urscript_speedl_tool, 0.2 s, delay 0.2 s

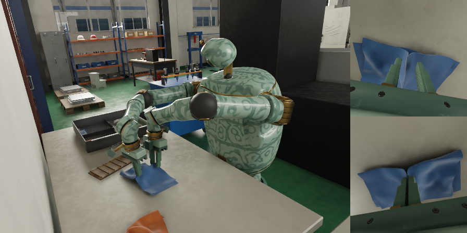R -188 519 832, 7 100 7, -70 0 71, 2. L -122 518 898, -7 100 -7, 70 0 -71, 30. Base. Camera 570, -2 32 95, 100 7 0

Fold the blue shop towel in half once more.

speedl(in_tool([0.004, 0.001, -0.006, 0.01, -0.18, 0.00]), a=5) # right
rq_move(255) # right
speedl(in_tool([0.037, -0.001, 0.005, -0.02, -0.18, 0.00]), a=5) # left
rq_move(186) # left
set_base([0.000, 0.000, 0.00])
